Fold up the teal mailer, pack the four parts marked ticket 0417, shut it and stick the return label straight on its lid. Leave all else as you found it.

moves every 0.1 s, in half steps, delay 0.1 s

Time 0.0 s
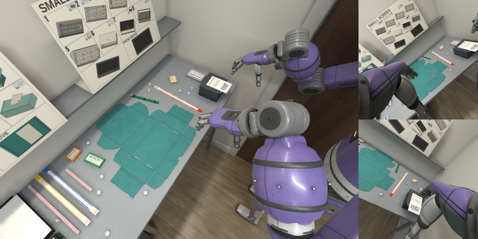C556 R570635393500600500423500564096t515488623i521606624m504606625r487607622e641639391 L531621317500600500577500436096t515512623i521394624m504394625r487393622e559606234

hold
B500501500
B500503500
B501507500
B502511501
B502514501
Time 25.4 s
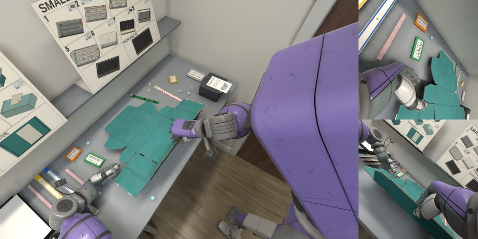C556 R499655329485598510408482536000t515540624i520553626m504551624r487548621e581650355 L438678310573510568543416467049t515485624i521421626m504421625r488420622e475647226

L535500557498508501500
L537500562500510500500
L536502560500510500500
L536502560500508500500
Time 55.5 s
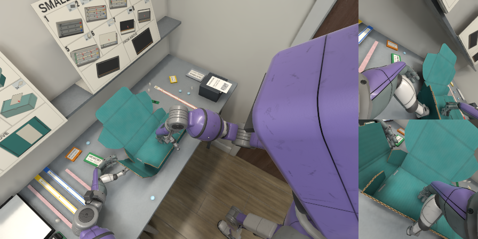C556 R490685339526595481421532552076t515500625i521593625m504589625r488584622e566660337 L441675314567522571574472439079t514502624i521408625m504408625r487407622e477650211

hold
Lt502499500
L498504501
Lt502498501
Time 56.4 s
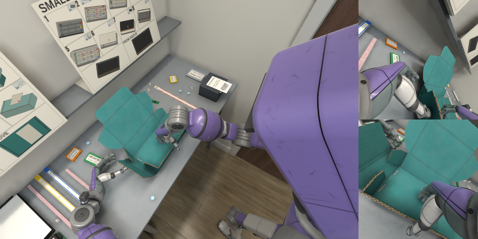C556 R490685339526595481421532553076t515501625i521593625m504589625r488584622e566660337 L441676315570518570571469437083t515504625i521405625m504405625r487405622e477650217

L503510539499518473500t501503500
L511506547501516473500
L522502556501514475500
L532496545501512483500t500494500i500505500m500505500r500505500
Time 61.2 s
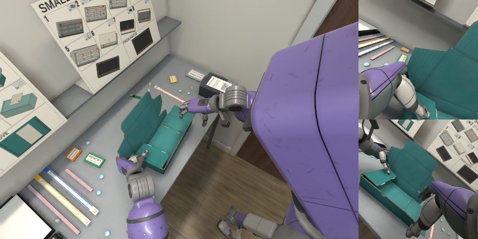C556 R515659355488599508407486534084t515497625i521596626m504596625r488597622e603659349 L455677326515561578598479498078t514503624i521410625m504410625r487409621e493665219

L500502494477480494500t500494500i500501500m500501500r500502500
L507502494481480491500t501493500m500503500r500503500
L511502495482480488500t501493500i500505500m500505500r500506500
L512502497484480488500t500492500i500505500m500505500r500504500
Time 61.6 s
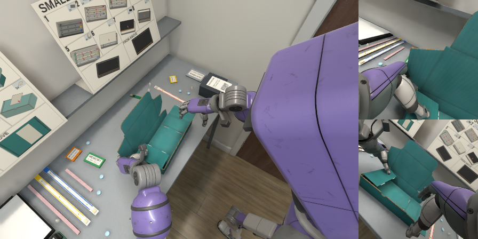C556 R515659355488599508407486534084t515497625i521596626m504596625r488597622e603659349 L455678324507572569596475516075t515501624i521410625m504410625r488410621e493665227

L512502497484478486500t500492500i500505500m500505500r500505500
L512500497484478486500t499492500i500505500m500505500r500505500
L512500497488476487500t499492501i500505500m500505500r500505500
L510502497497470488500t499493501i500504500m500504500r500504500
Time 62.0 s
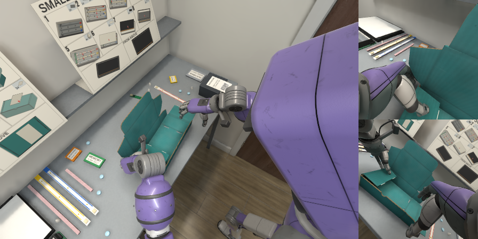C556 R515659355488599508407486534084t515497625i521596626m504596625r488597622e603659349 L458678322505579562589468534063t516494624i521416625m504416625r488416621e494664235

L509504495502468491500t500494500i500505500m500505500r500504500e510502520
L511504495504468491500t500495500i500503500e501498510
L511504495505466490500t500496500i500504500m500504500r500504500e495494510
L512504497505466490500t499495500e495492512
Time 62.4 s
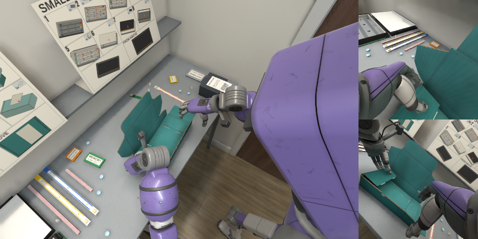C556 R515659355488599508407486534084t515497625i521596626m504596625r488597622e603659349 L460678321496578563575461553053t516489624i521421625m504421625r488420621e495664239

L510502499504468491500t499495500i500504500m500503500r500504500e501494516
L513502501504468491500t500493500m500501500r500505500e511500524
L513502501504466491500
L510502499504466491500
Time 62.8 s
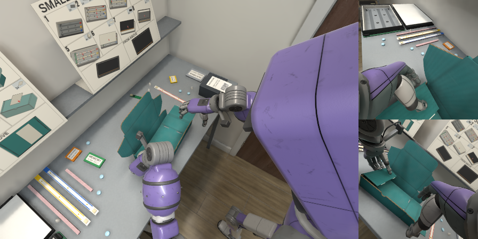C556 R515659355488599508407486534084t515497625i521596626m504596625r488597622e603659349 L462678321486576563557454568045t515485624i521425625m504424625r488425621e497664243

L508504500499474496500t500493499i500504499m500503499r500503500
L505506503489488505500m500504500r500504500e535506534
L504506505480498510500i500504500e566514550
L508508506476500511500t500494499i500503500m500503500r500501500e573512552
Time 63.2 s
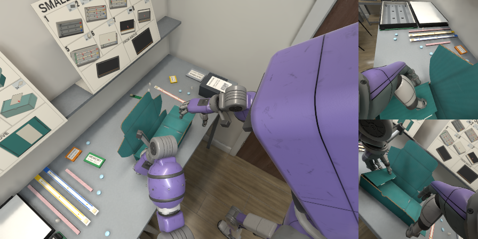C556 R515659354488599508407486534084t515497625i521596626m504596625r488597622e603659349 L463679321477578558546456577039t516482624i521429624m504427625r488428622e505665251

L508510506477500513500t500494499r500501500e551504540
L504514505479500514500i500502500m500502500e523500521
L501518502479500514500e510498512
L501518504481500514500t498497500i500502500e507496510
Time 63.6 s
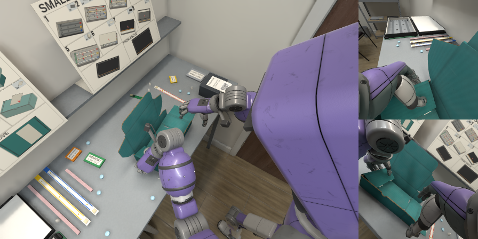C556 R515659354488599508407486534084t515497625i521596626m504596625r488597622e603659349 L464681321470584545549473583032t517477623i521431625m504429625r488429622e512665257

L501518504481500514500i500501500r500501500e507496510
L501516502480500516500
L501516502480500516500t498495500i500503500m500502500
L501514502480502518500m500503500r500501500
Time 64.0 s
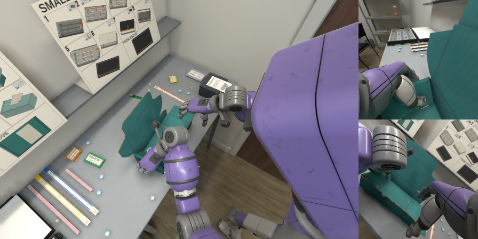C556 R515659355488599508407486534084t515497625i521596626m504596625r488597622e603659349 L464684321460585533551490586031t517477624i521432625m504430625r488430622e513664259

L499514498483502513500t499495500i500503500
L496514495t499494499i500505499m500503499
L494512493499500502500t499493499i500506499m500503500r500501500
Lt499492498m500504499
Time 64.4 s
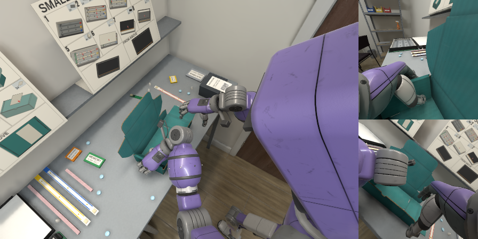C556 R515659355488599508407486534084t515497625i521596626m504596625r488597622e603659349 L464686321454585526552502586024t517473624i521435625m504433624r488431621e513664259

Lt500492498i500505499r500501500
Lt500491498i500507499m500503500r500502500
Lt500490498i499508498m500503500
Lt500489497i499509497m500504499
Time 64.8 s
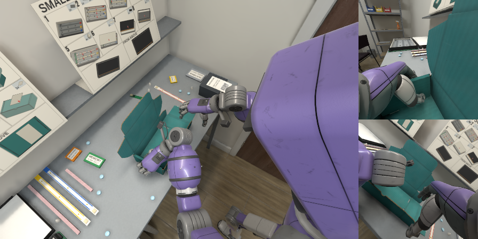C556 R515659355488599508407486534084t515497625i521596626m504596625r488597622e603659349 L463686320453584526551502586019t517471623i521436625m504436625r488433621e513664259

Lt500487497i499510497m500504499r500502500
Lt500486496i500511497m500505499
Lt500485496r500502499
Lt500484495i500512496m500505498r500502499
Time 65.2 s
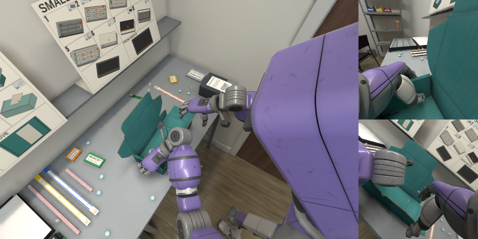C556 R515659354488599508407486534084t515497625i521596626m504596625r488597622e603659349 L463686320453584526551502586017t517470623i521437625m504438625r488435621e513664259

Lt501482495i499513496m500506498
Lt501481494i499514496
L500502500503500497500e491500492
L498500499514500492500t501480493i499515495m501507497r500501500e482502482
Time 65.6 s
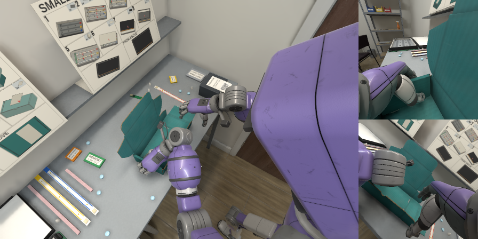C556 R515659355488599508407486534084t515497625i521596626m504596625r488597622e603659349 L463686320454584527551501586016t517469623i521437625m504438625r488437621e512664258

L497500497521502488500t501478492i499517494m501509497e478506475
L497498497525502485500t502477492r500501500e479506471
L499498498519500488500t502480493i500513496m500506498
Lt503482494i500510497
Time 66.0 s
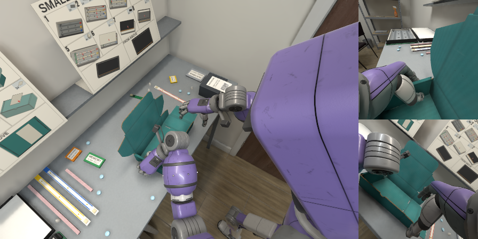C556 R515659354488599508407486534084t515497625i521596626m504596625r488597622e603659349 L463686320461583540551483584005t515463622i520444624m504442624r488438621e509666253

L500500500503500497500i500509497m500506498
hold
L500498500500500500500
Lt504484494m500506498
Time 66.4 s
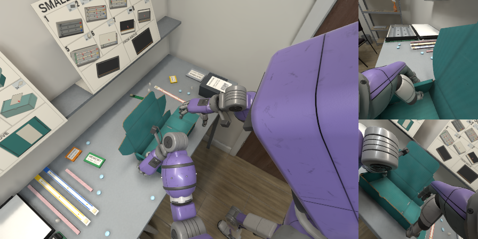C556 R515659355488599508407486534084t515497625i521596626m504596625r488597622e603659349 L463686320462583541551481584005t515464623i521444624m504443624r488438620e509666253

Lt504482494i500510497r500501500
Lt504484494i500509497
Lt504481492i499511496m500507497
L501500498t504484494i499509497m500506498
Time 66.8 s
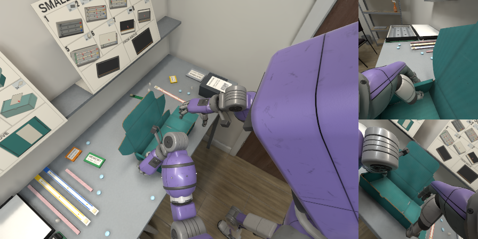C556 R515659355488599508407486534084t515497625i521596626m504596625r488597622e603659349 L463686320462583541551482584005t515464623i521444624m504443624r488438620e509666253

Lt504482493i499510496
Lt505479491i500512495m501507497r500501500
Lt504481492i500511495m501506497
Lt504482493i499510496
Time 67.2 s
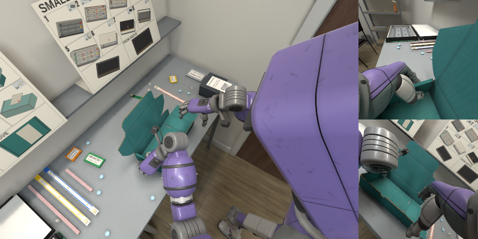C556 R515659355488599508407486534084t515497625i521596626m504596625r488597622e603659349 L463686320462583541551482584005t516464623i521445624m504443624r488439620e509666253

L500500500498500501500t505478491i499512495m500507497r500501500
L502502501491500505500t505475489i499514494m500508496r500502500
L503504503482500511500e509496518
L504506505477500515500t504476490m501509496e520496526
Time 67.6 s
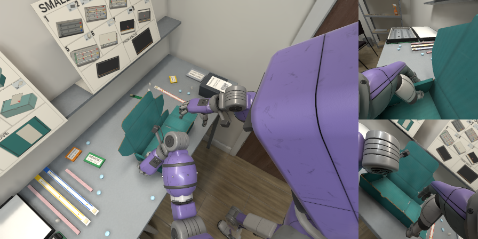C556 R515659354488599508407486534084t515497625i521596626m504596625r488597622e603659349 L463686320459584535551490585004t517463623i522444624m504444624r488441620e509665255

L504506505477500513500t502485495i498509497m500506498e522496525
L501506502486500508500t500495499i499503499m500502500
L500506500t499501500i500501500m500499500r500499500
L500506500t499502500i501500499m500498499r500498500
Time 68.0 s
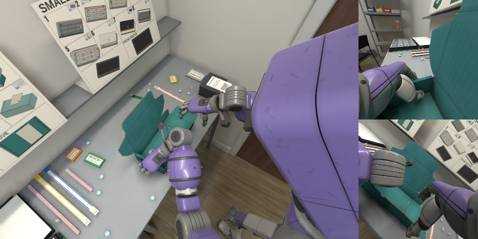C556 R515659355488599508407486534084t515497625i521596626m504596625r488597622e603659349 L464686320453584526551502586005t517464623i522443625m504443625r488441620e512665258

Lt499502500i500499500m500497500r500497500
Lt499502500i500498499m500497500r500496500
Lt499506500i500494500m500494501r500494500
Lt499510501i500489500m500491501r500489501
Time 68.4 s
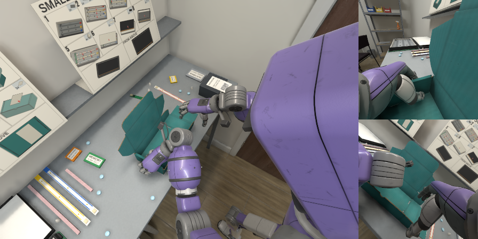C556 R515659355488599508407486534084t515497625i521596626m504596625r488597622e603659349 L464687320453584526551502586012t516467624i522440625m504439624r488438620e512665258

Lt499508501i499490501m500492501r500487502
Lr500488502
Lm500498500r499490501
Lm500499500r499493501
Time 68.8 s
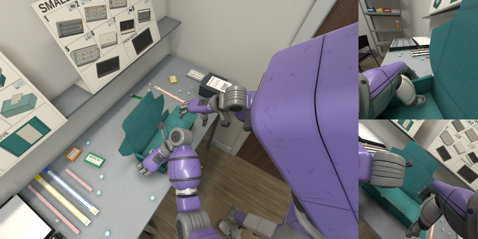C556 R515659355488599508407486534084t515497625i521596626m504596625r488597622e603659349 L464687320453584526552502586029t516475625i521431625m504432625r488427621e512665258

hold
Lr499497501
L499500498r499498501
L499494498r499499501e509502502
L499486498r499500501e516502504
L499480498r500504500e517502508
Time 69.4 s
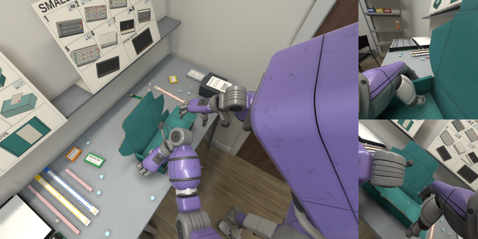C556 R515659355488599508407486534084t515497625i521596626m504596625r488597622e603659349 L464686320453585526551502586029t515475625i521430626m504431625r487423622e514665259

L499480498500502500500r500506500e514502504
L499480498496512499500r501506499e503504497
L499480498491522496500t500503500i500498500m500497500r500501499
L499480496484534494500t500508500i500492500m500492500r500494500e472504475
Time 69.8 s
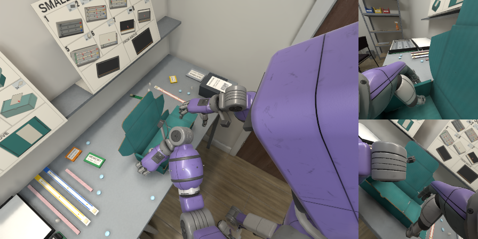C556 R515659355488599508407486534084t515497625i521596626m504596625r488597622e603659349 L464682319455585527556504582029t515475625i521430626m504431625r487429622e515666258

L498476499482546495500t500514500i500487500m500487500r500488500e455500467
L498478499479552493500m500488500r500489500e450498462
L498480499479552491500m500493500e455496465
L498480499479552491500r500497500e460494470
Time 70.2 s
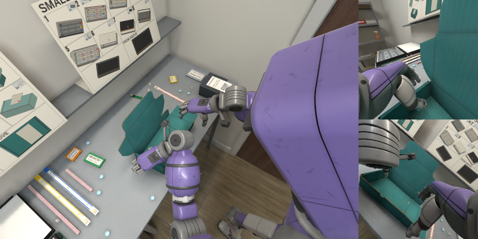C556 R515659354488599508407486534084t515497625i521596626m504596625r488597622e603659349 L464677319468591527580510559055t515488625i521418626m504418626r487418622e505665251

L498478499479552493500e463492471
L498478499479550493500e464488475
L498478499479552491500
L498480501479552491500
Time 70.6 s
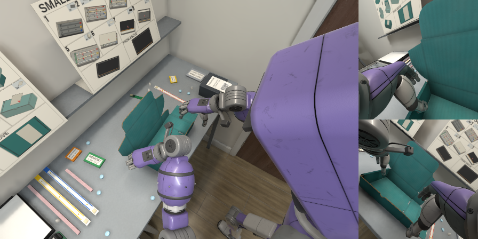C556 R515659355488599508407486534084t515497625i521596626m504596625r488597622e603659349 L464673318483596521597512522057t515490625i521417626m504417625r487416622e497663245

L498480501479552491500
L499478502479552491500
L499478504481550493500
L499480504481550493500e464472492
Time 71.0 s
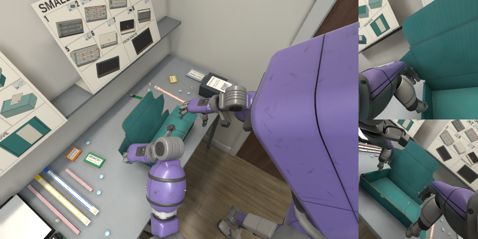C556 R515659355488599508407486534084t515497625i521596626m504596625r488597622e603659349 L464669318495599510598507483057t515490625i521417626m504417625r487416622e491659243

L499480504481548493500
L499488502488530495500
hold
hold
